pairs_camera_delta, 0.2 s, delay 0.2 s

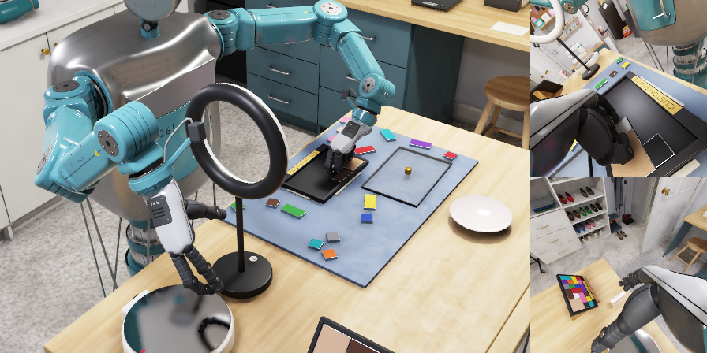R -71 108 1045, 57 43 70, -5 87 -49, 96, tips 15 -12 123, 21 106 124, 4 106 125. L 184 -16 1770, -7 79 61, 61 -45 65, 16, tips 17 -25 107, 18 -68 108, 6 -44 67. Base. Camera 1010, -1 -82 -57

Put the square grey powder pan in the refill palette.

L: position x=-1 y=-9 z=-7 rotation rx=+0.0 ry=-0.8 rz=-0.5 grip=+2 thumb thumb_x=+0 thumb_y=+2 thumb_z=+0 index index_x=-1 index_y=-3 index_z=+0 middle middle_x=+0 middle_y=+0 middle_z=+7 | base forward=+0 left=+0 turn_left=+0.0
